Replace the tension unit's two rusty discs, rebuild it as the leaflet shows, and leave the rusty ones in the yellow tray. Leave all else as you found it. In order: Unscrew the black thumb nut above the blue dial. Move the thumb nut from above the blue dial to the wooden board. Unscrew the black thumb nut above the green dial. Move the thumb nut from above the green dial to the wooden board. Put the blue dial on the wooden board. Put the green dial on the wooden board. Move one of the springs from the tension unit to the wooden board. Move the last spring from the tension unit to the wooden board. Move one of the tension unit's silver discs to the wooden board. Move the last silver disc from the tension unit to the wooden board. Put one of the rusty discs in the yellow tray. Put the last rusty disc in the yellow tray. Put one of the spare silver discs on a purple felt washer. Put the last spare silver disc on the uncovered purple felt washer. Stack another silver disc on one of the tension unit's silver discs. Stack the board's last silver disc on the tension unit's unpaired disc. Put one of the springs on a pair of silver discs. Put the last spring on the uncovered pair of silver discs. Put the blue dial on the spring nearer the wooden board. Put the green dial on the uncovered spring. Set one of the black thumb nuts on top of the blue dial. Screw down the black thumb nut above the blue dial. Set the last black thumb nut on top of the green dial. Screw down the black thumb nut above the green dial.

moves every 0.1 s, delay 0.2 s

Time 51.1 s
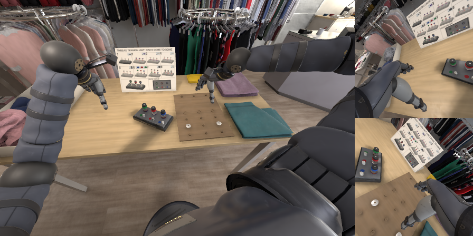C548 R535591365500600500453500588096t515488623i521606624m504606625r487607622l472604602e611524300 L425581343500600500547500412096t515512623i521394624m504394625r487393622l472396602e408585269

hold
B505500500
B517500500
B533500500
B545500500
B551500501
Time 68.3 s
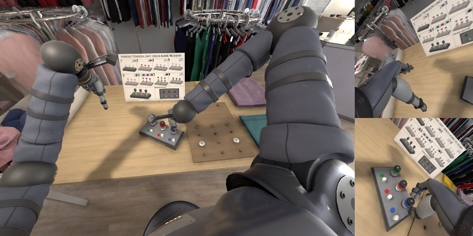C548 R497617335500600500476500597027t515526624i524568625m506569626r490540565l479540558e566522330 L425580344500600500547500412096t515512623i521394624m504394625r487393622l472396602e408585269

R501503500
hold
hold
Rt500502500i500497500m500497499
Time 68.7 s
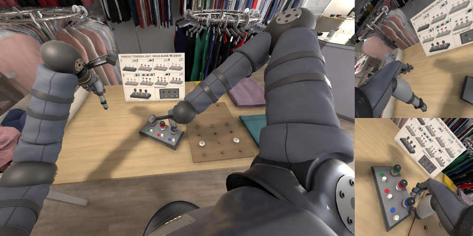C548 R497618335500600500476500597028t515526624i524568625m506569626r490540566l479539559e566522330 L425580344500600500547500412096t515512623i521394624m504394625r487393622l472396602e408585269

Rt501506499i499498500m500496499
Rt500502500i500498500m500497500
Rt500507498i500497499m500497499r500500499
Rt501511497i499495499m500495498r500500497l500500497
Rt501509497i499496499l501500497
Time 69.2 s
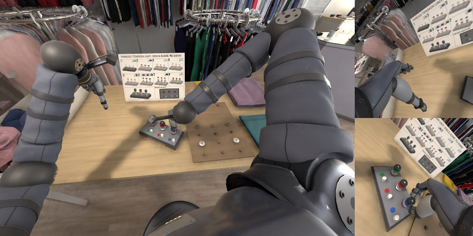C548 R497618335500600500476500597022t515529624i524566625m506566625r490540566l479539559e566522331 L425580344500600500547500412096t515512623i521394624m504394625r487393622l472396602e408585269

Rt501510497i499495499r500500497
Rt502517495i499492498m499492497r500500497l501501498
Rt502519494i499490497m499491497r500500497l500500498
Rt502520493i499490497r500500497l500500498
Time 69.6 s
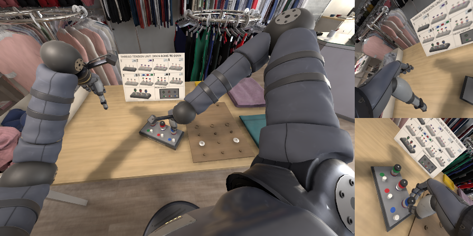C548 R497618335500600500476500597019t515531623i523565625m506564625r490540563l480539556e566522331 L425580344500600500547500412096t515512623i521394624m504394625r487393622l472396602e408585269

Rt502520493i499490497m500491497r500500497l500500498
Rl500501498
Ri498490497r500501498l500501498
Rt502519494m500492497
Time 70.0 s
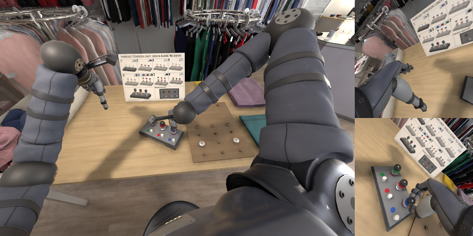C548 R497618335500600500476500597017t515532624i524564625m506563625r490540559l479540553e566523331 L425580344500600500547500412096t515512623i521394624m504394625r487393622l472396602e408585269

hold
Rt501514496i499493498m500495498r500501499l500501499
Rt500505499i500498500m500498500r499500500l500501500
Rt500499500i500501500m500501500r500500501l500500501
Rt500498500i500502500m500502500r500499501l500499501
Ri500502500m500502500
hold
Rt500499500m500501500
Ri500499500
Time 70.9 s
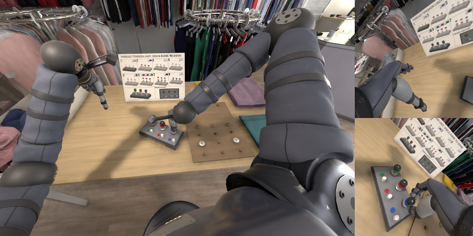C548 R497618335500600500476500597022t515529624i524567625m506565625r490540558l478540552e566522331 L425580344500600500547500412096t515512623i521394624m504394625r487393622l472396602e408585269

hold
R500501500t500499500i499500500m500501500r500500502l500500502
R500502500i500501500l500500503
R500502500t500499500i500501500m500501500
Rt500499500r500500502
Rt500499500r500499503l500500502
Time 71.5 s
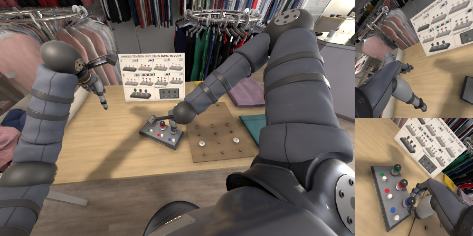C548 R497618335500600500476500597024t515527624i524567625m506567625r490540560l478540555e566523331 L425580344500600500547500412096t515512623i521394624m504394625r487393622l472396602e408585269

Rt500502500i500498500m501498500r500500506l501499504
Rt501506499m500497499r500500504
Rt500502500m500498500
Rt500505499i499497499m500497499
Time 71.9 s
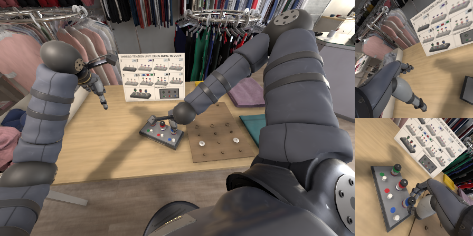C548 R497618335500600500476500597023t515528624i524566625m506566625r490540565l479539558e566523331 L425580344500600500547500412096t515512623i521394624m504394625r487393622l472396602e408585269

Rt501511497i499494498m500495498r500500497l500500498
Rt501514496i499493498m500494498
Rt502516495i499493498m500494498r500500497l501500497
Rt502521492i498490497m500491496r500500497
Rt502522492r500500497l500500498
Rt502522492i498488497m499490496r500500497l500500498
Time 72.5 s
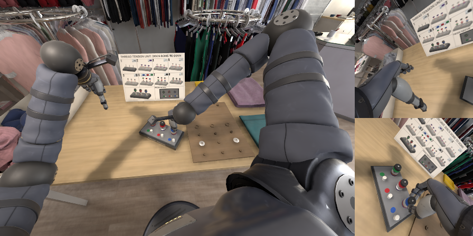C548 R497619335500600500476500597018t515531624i524564625m506563624r490540563l479539557e565523331 L425580344500600500547500412096t515512623i521394624m504394625r487393622l472396602e408585269

Rr500500497l500500498
Rl500501498
Rr499501498l500501498
hold
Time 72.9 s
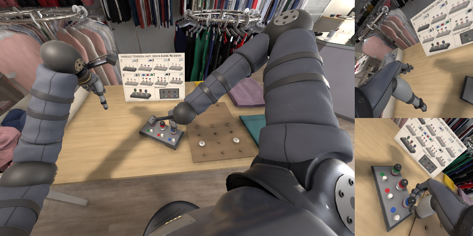C548 R497619335500600500476500597017t515531623i523564625m505563624r491540559l479539554e565523331 L425580344500600500547500412096t515512623i521394624m504394625r487393622l472396602e408585269

hold
R500498501i499490497m500492497r500501499l500501499
R500496501
R500494501t502521493r500502499l500501499
R500492501t502520493
Rt501516495i498492497m501495498
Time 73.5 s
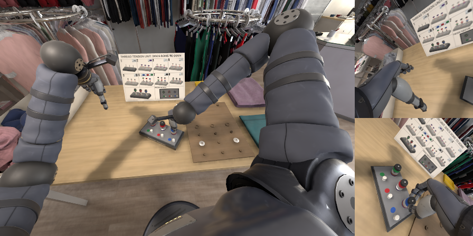C548 R497618335500600499476501597017t515531624i524563625m505562624r490541557l478541552e566523331 L425580344500600500547500412096t515512623i521394624m504394625r487393622l472396602e408585269

Rt501515495m501496498r500501499
Rt500514496i498493498m500497499
R499494500t500514496
R499495500
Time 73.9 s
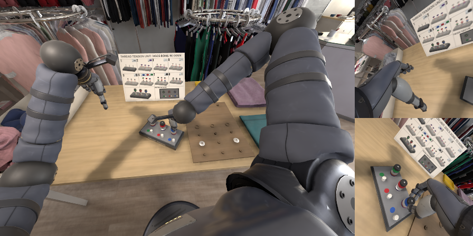C548 R497618335500600499476501597017t516531624i524564625m506562624r490543556l478542551e566522330 L425580343500600500547500412096t515512623i521394624m504394625r487393622l472396602e408585269

R499498500i499494498
R499500500t501513496
R500500500500496500500t501512496i499495498m501498498
R500500499500492500500
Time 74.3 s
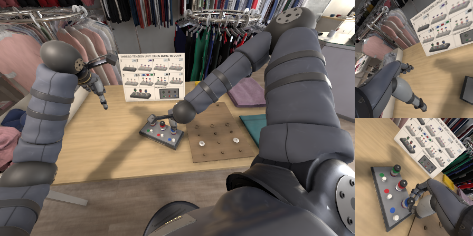C548 R497617335500600500476500597017t515530624i524564625m505562625r490543556l478542551e566522330 L425580344500600500547500412096t515512623i521394624m504394625r487393622l472396602e408585269

R500500499500489500500t501514496i499494499m500497499
R499499500500488500500t501519493i499491497m500493498
R499499500500486500500t501522492i498488496m500492497
R499499500500485500500i498489496
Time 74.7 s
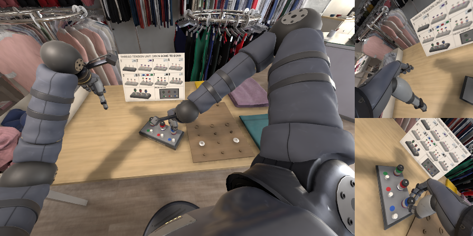C548 R497618335500600500464500593017t515531624i524564625m506563624r490543556l478542551e569522330 L425580344500600500547500412096t515512623i521394624m504394625r487393622l472396602e408585269

R499499500500484500500i498489497m500491497
R499499499500483501500
R499500499500483501500
R499500499500483500500t502520493i499491497m500493497
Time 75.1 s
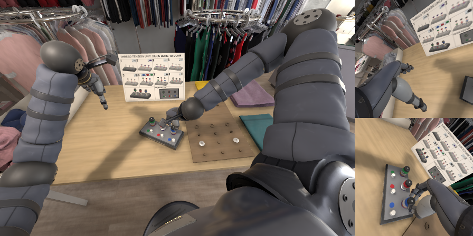C548 R497617335500600500443500582017t515531624i524563625m506562625r490543556l478542551e575522328 L425580344500600500547500412096t515512623i521394624m504394625r487393622l472396602e408585269

R499500499500483500500t502518494
R499500499499483500500t502516495i499493498m500495498
R500500499499484500500t502515495
R500500499500485500500i498494498
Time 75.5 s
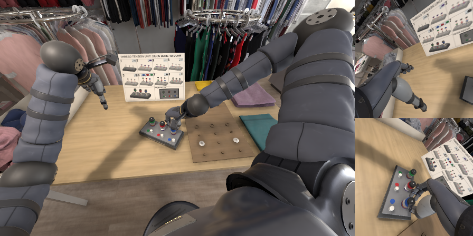C548 R497618335500600501424499565016t514531624i524563625m506562625r490543556l478542551e580522325 L425580344500600500547500412096t515512623i521394624m504394625r487393622l472396602e408585269

R499500499500486500500t501514496
R499500499500487500500t501515496
R499500499500489500500t502517495i499492498
R499500499499491499500m501494498
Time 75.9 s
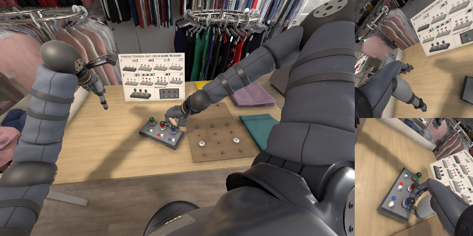C548 R497618335500600500411499546017t514531624i524563625m505562625r490543556l478542551e580518323 L425580344500600500547500412096t515512623i521394624m504394625r487393622l472396602e408585269

hold
R499500499500499500500t502516495
Rt502515495i498493498m500495498
Ri499494498m500496498
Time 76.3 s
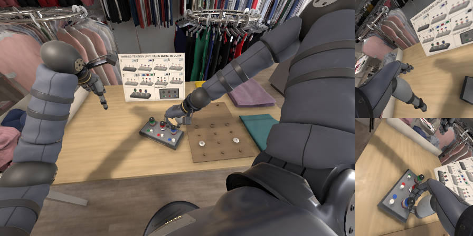C548 R497617336500600500407500536017t514531624i524563625m506562625r490543556l478542551e576513322 L425580344500600500547500412096t515512623i521394624m504394625r487393622l472396602e408585269

R499500499500499500500t502513496
R499500499500496500500
R500500499500493500500t502515495
R500500499500490500500t502517495i498493498m500495498
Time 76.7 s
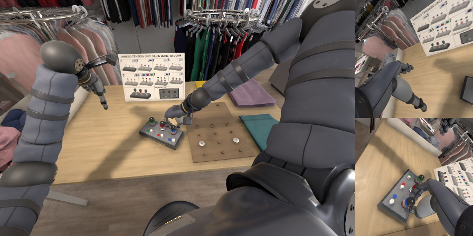C548 R497618335500600500406499535017t514531624i524563625m506562625r490543556l478542551e577514322 L425580344500600500547500412096t515512623i521394624m504394625r487393622l472396602e408585269

R499500499500488499500m500494498
R499500499499487499500i498492498
R499500500500486500500
R499500500500485500500e489496501
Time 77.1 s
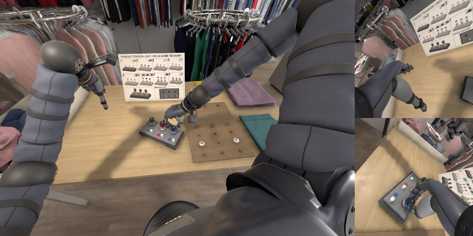C548 R497618335500600500402500519017t514531624i524563625m506562625r490543556l478542551e571509321 L425580344500600500547500412096t515512623i521394624m504394625r487393622l472396602e408585269

R499500499500484500500e494501502
R500500499500483500500t502516495i499493498m500496499e496503503
R500500499500483500500t502515496i499494498e497504504
R500500499500482499500t502514496e496505505
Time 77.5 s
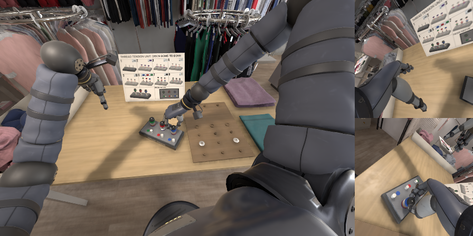C548 R497617336500600500400500495017t515531624i524563625m506562625r490543556l478542551e565506321 L425580344500600500547500412096t515512623i521394624m504394625r487393622l472396602e408585269

R500500499499481499500t502513496m500497499e496506506
R500500499499481500500t502512496i499494498e499509507
R500500499500481500500e503512507
R500500499500481500500e504514508
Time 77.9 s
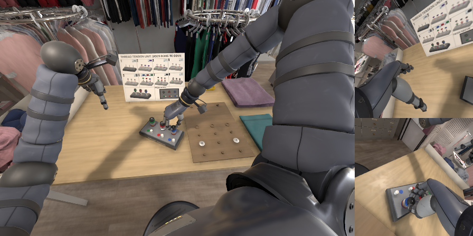C548 R497618336500600500405500467017t515531624i524563625m505562625r490543556l478542551e564509323 L425581344500600500547500412096t515512623i521394624m504394625r487393622l472396602e408585269

R500499499500481500500t502515496i498493498m501495498e505515509
R500500499500482500500t502516495i498492498e505516509
R500500499500482500500t502517495m500494498e504517508
R501499499500482500500t502516495e501516508
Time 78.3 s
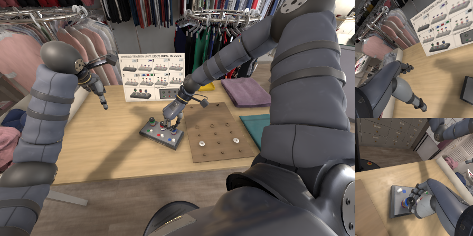C548 R497618336500600500419500441017t515531624i524563625m506562625r490543556l478542551e566515326 L425581343500600500547500412096t515512623i521394624m504394625r487393622l472396602e408585269

R501499500500482500500e496511507
R501499500500483500500e491507505
R500499500500484500500t502513496i499492498m501494498e492508505
R500499500500485500500i499493498m501495498e495511506
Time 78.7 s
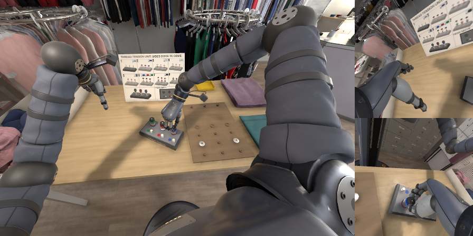C548 R497618336500600500438500422017t515532624i524564625m505563625r490543556l478542551e566521330 L425581344500600500547500412096t515512623i521394624m504394625r487393622l472396602e408585269

R501499500500485500500t502512497e494508505
R501499500500486500500t501511497
R500499500500488500500t501510497i498493498m500495498
R500500500500490500500t502509497i498494498
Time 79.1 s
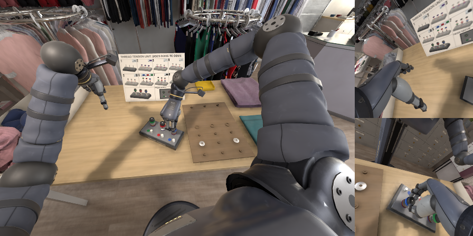C548 R497617336500600500458500409017t515532624i524564626m506564625r490543556l478542551e563525332 L425581343500600500547500412096t515512623i521394624m504394625r487393622l472396602e408585269

R500500499500491500500m500496498
hold
R500500500500498500500t501513496i499492498m500495498
Rt501516495i499491497m500494498
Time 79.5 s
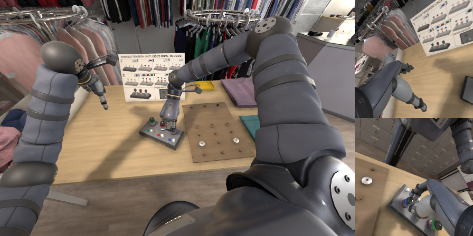C548 R497618336500600500472500404017t515531624i524564625m506563625r490543556l478542551e559526333 L425581344500600500547500412096t515512623i521394624m504394625r487393622l472396602e408585269

hold
Rt501512496i499493498m500495498
Rt500504499i499498499m500498499
Rt500499500i500501500m500501500
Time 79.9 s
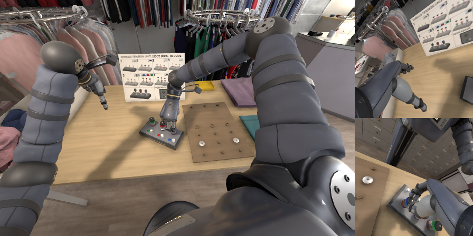C548 R497618336500600500473499404018t515531624i524565625m506563625r490543556l478542551e558526333 L425581344500600500547500412096t515512623i521394624m504394625r487393622l472396602e408585269

Rt500498500i500502500m500503500
Rt500497500i500503500m500504500
Rt500496500i500504500m500504500
Rt500494500i499505500m500506500r500498504l500500503
Rm501504500l500499503
Rr500498507l501498506
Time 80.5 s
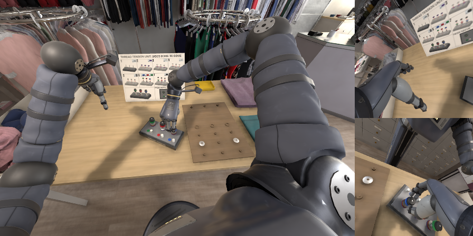C548 R497618336500600500473500404026t515527624i524569625m506568625r490543556l478542551e558526333 L425581344500600500547500412096t515512623i521394624m504394625r487393622l472396602e408585269

Rl500499503
Rr500500504l500500503
R500501499t500499500r500500502l500500502
R500503498500502500500r500500502l501499503
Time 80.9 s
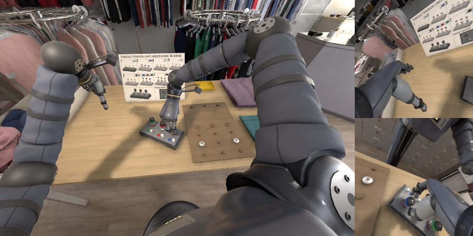C548 R497618336500600500473500404033t515523624i523571625m506571625r490540563l478540557e558526333 L425581344500600500547500412096t515512623i521394624m504394625r487393622l472396602e408585269

R501503498500509500500r500500502
R501500499500517500500
R500499500501528500500
R500499500501539500500
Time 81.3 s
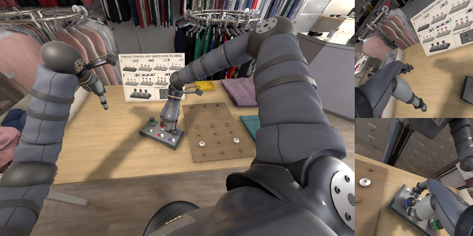C548 R497619335500600500463500407034t515523624i523571625m506571625r490540566l479539560e560526333 L425581344500600500547500412096t515512623i521394624m504394625r487393622l472396602e408585269

R500499500500545500500
R500499500500548500500
R499500499500549501500
R499500499500550501500
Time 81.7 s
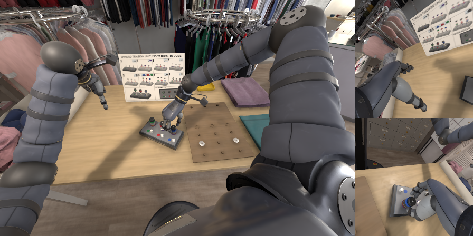C548 R497618336501600500417500444034t515523624i523571625m506571625r490540566l479539560e569521329 L425581344500600500547500412096t515512623i521394624m504394625r487393622l472396602e408585269

R500499499500550500500
R499499500501548500500
R499499501501541500500e479482493
R500500501501534500500e488494498
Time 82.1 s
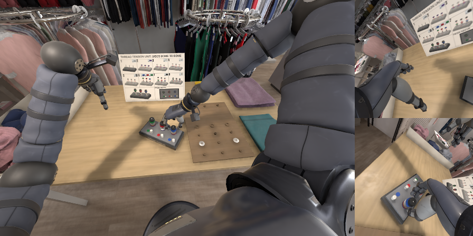C548 R496618335500600499402500518034t515523624i523571625m506571625r490540566l479539560e571510322 L425581344500600500547500412096t515512623i521394624m504394625r487393622l472396602e408585269

R501501501501532499500e496504504
R500501500500537499500e500515511
R499500500500544500500e501528519
R500500500500546500500e496536523
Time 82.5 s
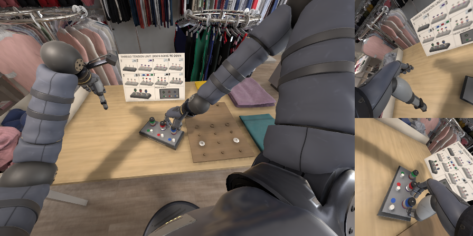C548 R497618336500600500426500567034t515523624i523571625m506571625r490540566l479539560e565507321 L425581344500600500547500412096t515512623i521394624m504394625r487393622l472396602e408585269

R501500500500544499500e489537523
R500501500500535499500e483526517
R499501500500525500500
R499500500501514500500
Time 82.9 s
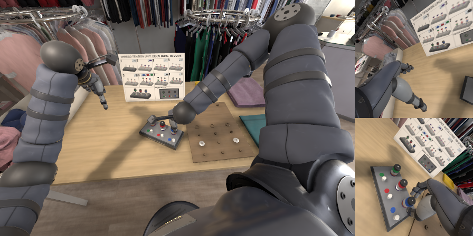C548 R497618335500600499483501599034t515523624i523571625m506571625r490540566l479539560e564520330 L425580344500600500547500412096t515512623i521394624m504394625r487393622l472396602e408585269

hold
hold
Rt500501500i500498500m500498500
Rt500504500i500495500m500496500
